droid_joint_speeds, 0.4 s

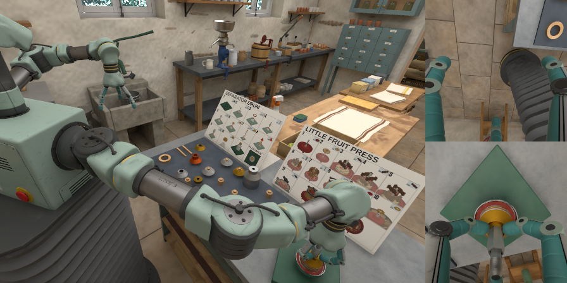R joints 104 108 -104 59 -127 106 -89, 121 -805 944, 0 0 -100, -99 -12 0, 23, tips 0 -20 133, 16 10 132, -17 10 133. L joints 106 25 -89 93 -115 119 -61, 496 90 1125, 0 0 -100, 0 -100 0, 142, tips 0 82 147, 71 -41 147, -71 -41 147. Torso joints 401. Base. Camera -293 -593 1550, 81 22 -55, 28 -96 4

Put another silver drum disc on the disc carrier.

[-0.44, 0.00, 0.67, 0.07, -0.23, 0.42, -0.16, 0.77, 0.000, -0.010, 0.000, 0.007, 0.004, 0.000, -0.007, 0.004, 0.001, 0.00, 0.00, 0.00, 0.00, 0.00, 0.00, 0.00, 0.00, 0.000, 0.000, 0.000, 0.000, 0.000, 0.000, 0.000, 0.000, 0.000, 0.000, 0.000, 0.000, 0.000]
